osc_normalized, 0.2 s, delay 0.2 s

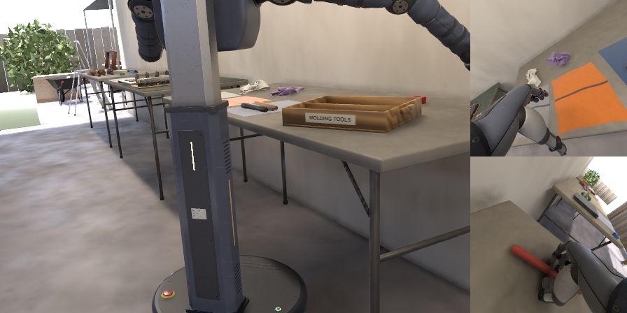R 241 -841 799, 3 -3 -100, -67 -74 0, 19, tips 17 23 106, 17 70 108, 6 44 74, -10 40 66, -22 39 59. L 671 350 1022, 0 0 -100, -86 50 0, 96, tips 15 12 123, 21 -106 124, 4 -106 125, -13 -107 122, -28 -104 102. Base. Camera -1280 -552 1086, 90 35 -25, 34 -94 -8

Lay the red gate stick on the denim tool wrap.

[0.000, -0.004, -0.009, 0.000, 0.000, 0.000, 0.61, 0.000, 0.000, 0.000, 0.000, 0.000, 0.000, 0.000, 0.000, 0.000, 0.000, 0.000, 0.000, 0.000, 0.000, 0.000, 0.000, 0.000, 0.000, 0.000, 0.000, 0.000, -1.00, 0.000, 0.000, 0.000, 0.000, 0.000, 0.000, 0.000, 0.000, 0.000, 0.000, 0.000, 0.000, 0.000, 0.000, 0.000, 0.000, 0.000, 0.000]
